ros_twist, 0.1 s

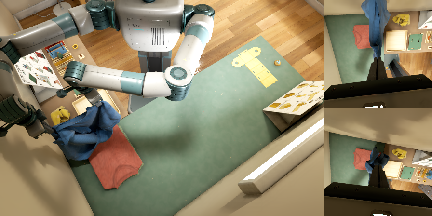R 611 -396 546, -1 -1 -100, -78 -63 1, 3. L 476 -213 546, 0 0 -100, -74 -68 0, 3. Base. Camera 827 87 1452, -35 -1 -94, -5 100 1

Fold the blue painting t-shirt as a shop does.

right_twist: {linear: {x: -0.003, y: -0.008, z: -0.001}, angular: {x: 0.00, y: 0.00, z: 0.00}}
right_gripper: {position: 0.001}
left_twist: {linear: {x: -0.003, y: -0.008, z: 0.000}, angular: {x: 0.00, y: 0.00, z: 0.00}}
left_gripper: {position: 0.002}
cmd_vel: {linear: {x: 0.000, y: 0.000}, angular: {z: 0.19}}
